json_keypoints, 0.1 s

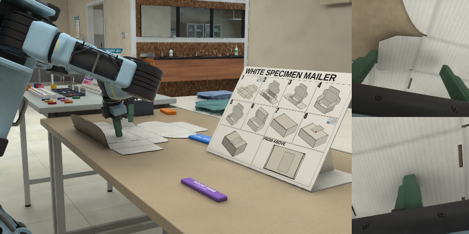R 426 -38 17, 22 16 -96, -4 -98 -18, 0. L 532 124 41, 0 -3 -100, -6 -100 3, 109. Base. Camera -199 -1355 331, 54 82 -17, 83 -55 0
{"right": {"points": [400.0, -57.4, 132.0, 426.8, -27.9, 18.4, 426.1, -47.6, 14.8]}, "left": {"points": [531.9, 127.4, 160.8, 528.3, 59.4, 42.8, 535.6, 188.1, 38.9]}, "base": [0.0, 0.0, 0.000]}

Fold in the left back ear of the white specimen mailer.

{"right": {"points": [400.4, -57.6, 122.4, 426.5, -28.4, 8.5, 425.7, -48.1, 5.0]}, "left": {"points": [531.9, 123.3, 164.7, 527.9, 54.3, 47.6, 535.5, 181.9, 42.1]}, "base": [-0.1, 0.0, 0.000]}
